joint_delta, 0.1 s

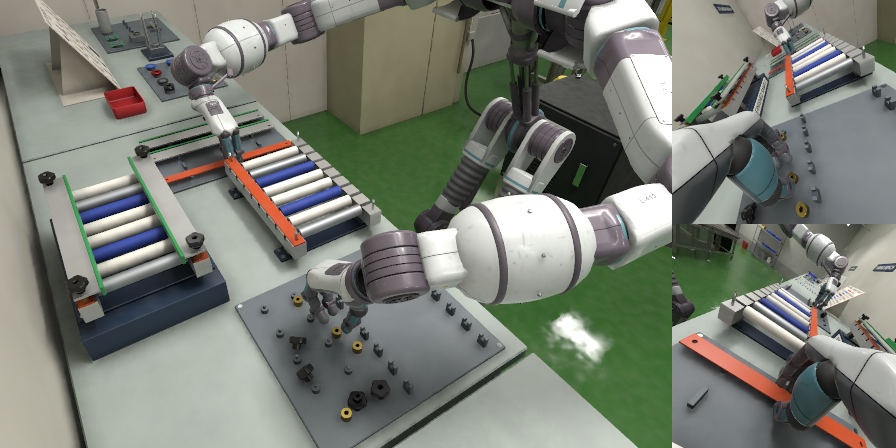R joints 71 52 -51 86 102 -76 -69, 705 -290 23, 0 4 -100, 0 100 4, 20, tips 22 37 153, 33 77 155, 9 77 154. L joints 86 57 -69 83 106 -63 -56, 755 335 50, 0 1 -100, -31 95 1, 22, tips 21 -37 153, 34 -79 154, 9 -79 154. Torso joints 484. Base. Camera 1035 774 723, -40 -64 -66, -85 53 0

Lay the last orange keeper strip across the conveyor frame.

R504500499503498496505485t503528491i498486496m499488496 L500500500500500500500499t500500500i500500500m500500500 B500500500
